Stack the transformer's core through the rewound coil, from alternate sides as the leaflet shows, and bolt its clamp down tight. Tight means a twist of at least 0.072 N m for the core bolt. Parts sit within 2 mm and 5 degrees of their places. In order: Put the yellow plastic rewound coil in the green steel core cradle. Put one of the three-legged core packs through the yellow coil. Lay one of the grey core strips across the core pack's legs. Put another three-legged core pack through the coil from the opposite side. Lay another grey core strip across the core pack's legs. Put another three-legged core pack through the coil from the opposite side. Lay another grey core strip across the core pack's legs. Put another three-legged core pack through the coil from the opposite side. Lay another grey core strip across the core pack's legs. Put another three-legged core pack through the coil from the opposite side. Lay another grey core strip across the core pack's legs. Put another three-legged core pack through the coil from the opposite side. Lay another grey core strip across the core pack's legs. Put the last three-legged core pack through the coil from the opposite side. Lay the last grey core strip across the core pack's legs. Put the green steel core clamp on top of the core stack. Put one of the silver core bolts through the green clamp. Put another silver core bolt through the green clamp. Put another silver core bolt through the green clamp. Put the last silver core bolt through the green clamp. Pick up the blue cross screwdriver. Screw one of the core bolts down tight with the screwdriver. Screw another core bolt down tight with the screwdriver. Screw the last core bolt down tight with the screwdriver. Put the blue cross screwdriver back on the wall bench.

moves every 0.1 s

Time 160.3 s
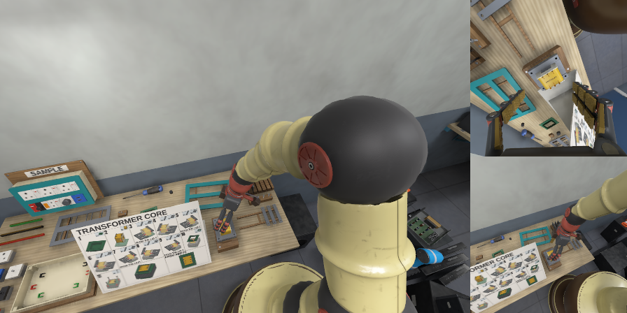C549 R489687335470595491477484404105e533536284

R511494511493515506500
R511494511492515506500
R511495512492515506500
R512496513492515506500
R512496514491515506500
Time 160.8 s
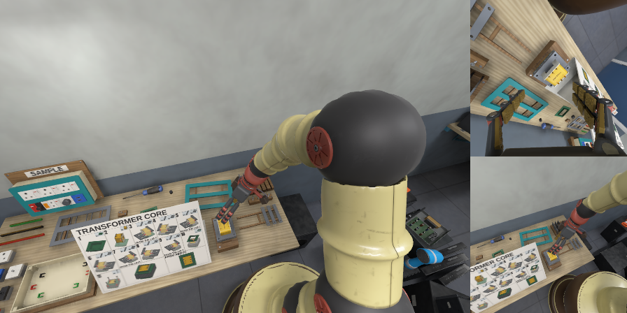C549 R495685341457589488455467417105e537538290

R512496514490515505500
R512496515490514505500
R512496514490514505500
R512497514490514505500
R512498515489514505500
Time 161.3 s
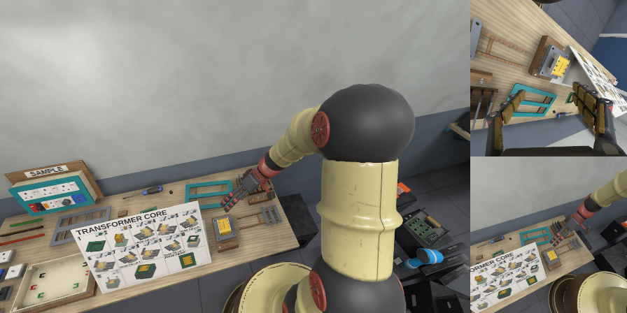C549 R500683349445582485439449439105e542541299

R512499515489513505500
R512500516489513505500
R511500516488513505500
R511501515487512505500
R511501515488512505500
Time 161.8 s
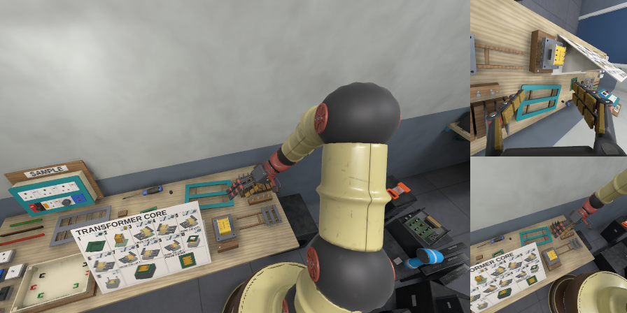C549 R506684358434573482434433467105e548547310

R510502515488512505500
R511502516487512504500
R511502517486511504500
R511503517486510505500
R511504516486510505500
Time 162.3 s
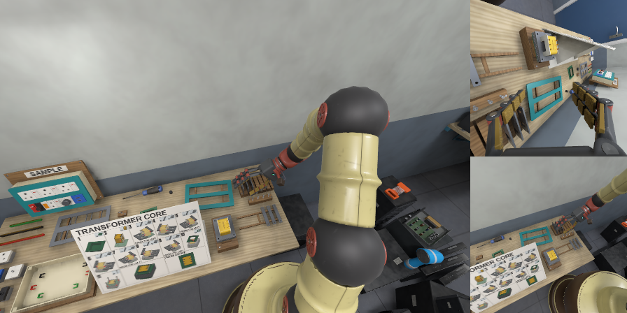C549 R511686366425563480436423499105e554556322

R510504516486510504500
R509503515485510504500
R508504515485510504500
R508505515485509504500
R508505515485509504500
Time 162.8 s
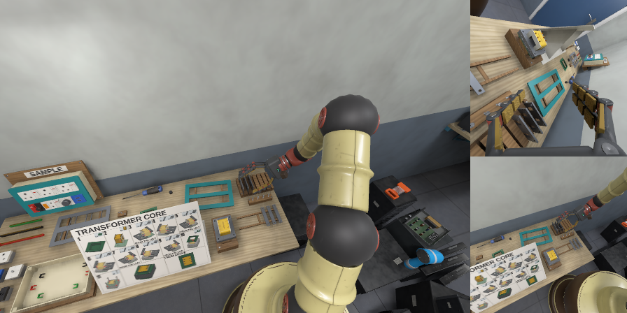C549 R516689375417551478444423531105e561566333

R508505515484508504500
R508506514484508504500
R507507513484507504500
R507507512484507504500
R507508512484506504500
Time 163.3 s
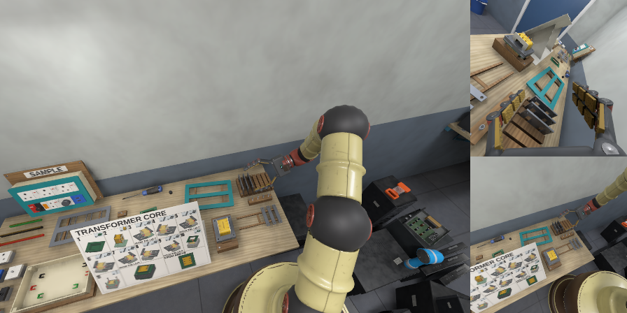C549 R520692383411538476455433559105e567579342

R506508511484506504500
R505508511483506503500
R505508510483506503500
R505508509483505504500
R503509509483504504500
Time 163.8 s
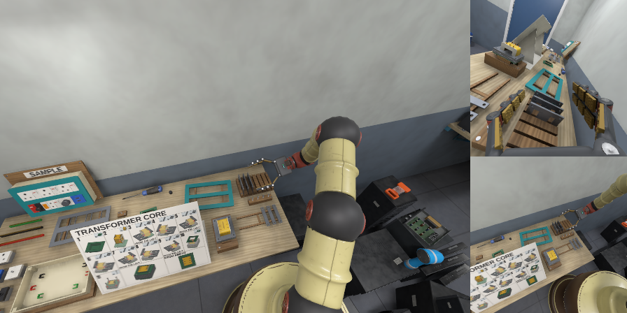C549 R524697389406525475466453581105e572593349

R502510509483504504500
R501510508483503503500
R502510506483503503500
R501511506482503504500
R501512504482502504500
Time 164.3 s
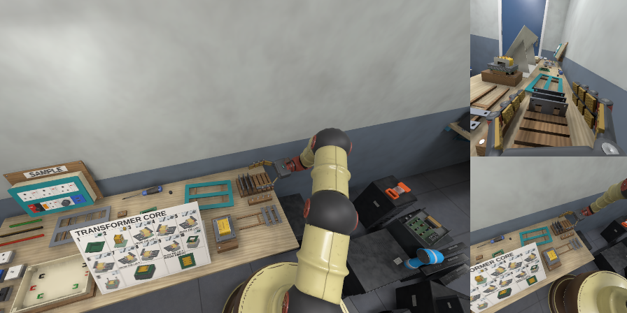C549 R525704393404511474472479594105e574609355

R499512503482501504500
R498512503484501503500
R498514501490501502500
R500514500
R500511499
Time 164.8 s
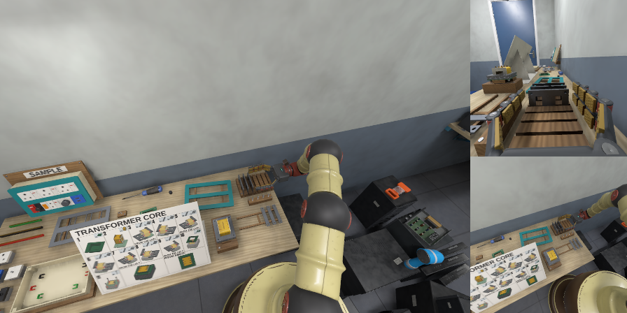C549 R525711395404500474474499596105e575623357

R499507499
R499504499
R499502498
hold
hold
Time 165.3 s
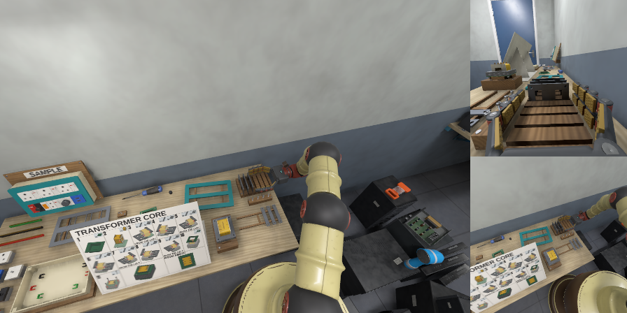C549 R525714395403501474474499597105e575625358

hold
hold
hold
R498499498
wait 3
R496498498500500500497
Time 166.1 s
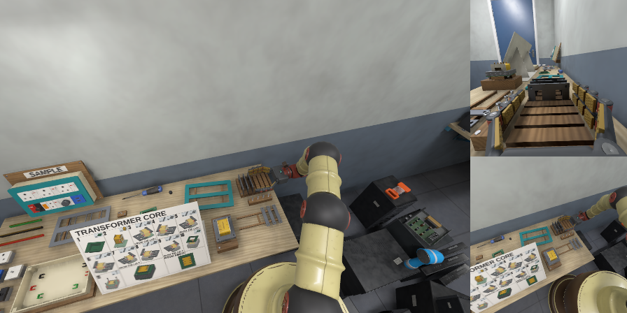C549 R524714395403501474474499597105e575625358

R493498497
R494498497500500500507
R497498499
hold
hold
